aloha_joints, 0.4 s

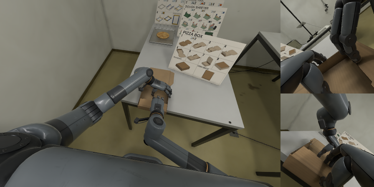R joints 2 26 -62 113 -46 -73 80, 447 -30 784, 41 -4 -91, 91 -8 41, 37, tips 17 20 123, 26 73 125, 6 74 124, -15 74 121. L joints 37 14 -37 74 74 -65 -59, 558 -70 749, 0 -22 -98, 2 98 -22, 96, tips 17 10 122, 29 -106 123, 6 -107 125, -18 -107 121. Torso joints 618. Base. Camera 119 10 1362, 57 9 -82, 15 -99 0
[0.649, 0.238, -0.644, 1.293, 1.287, -1.128, -1.022, 1.00, 0.017, 0.010, 0.122, 0.029, -0.106, 0.123, 0.006, -0.107, 0.125, -0.018, -0.107, 0.121, 0.043, 0.448, -1.090, 1.967, -0.802, -1.281, 1.391, 0.38, 0.017, 0.020, 0.123, 0.026, 0.073, 0.125, 0.006, 0.074, 0.124, -0.015, 0.074, 0.121, 0.618, 0.000, 0.000, 0.000]

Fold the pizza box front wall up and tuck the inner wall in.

[0.646, 0.235, -0.639, 1.268, 1.298, -1.125, -1.047, 0.88, 0.017, 0.008, 0.122, 0.028, -0.095, 0.126, 0.006, -0.107, 0.125, -0.018, -0.103, 0.122, 0.047, 0.426, -1.064, 1.950, -0.703, -1.281, 1.345, 0.37, 0.017, 0.021, 0.123, 0.026, 0.073, 0.125, 0.006, 0.074, 0.124, -0.015, 0.074, 0.121, 0.617, 0.000, 0.000, 0.000]
